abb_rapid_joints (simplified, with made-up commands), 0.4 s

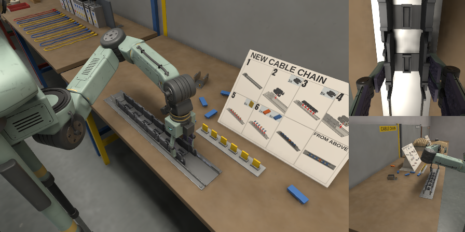R joints -31 106 79 129 -109 -88 -9, 517 -212 40, 0 0 -100, 100 0 0, 57. Torso joints 611. Base. Camera 182 -585 643, 47 57 -67, 75 -67 -4
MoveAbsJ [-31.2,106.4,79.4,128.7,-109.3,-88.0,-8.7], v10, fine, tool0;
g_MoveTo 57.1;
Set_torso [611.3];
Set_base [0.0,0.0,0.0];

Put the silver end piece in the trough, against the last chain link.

MoveAbsJ [-31.2,106.3,79.5,128.7,-109.2,-87.9,-8.7], v10, fine, tool0;
g_MoveTo 70.3;
Set_base [0.2,-0.2,0.0];
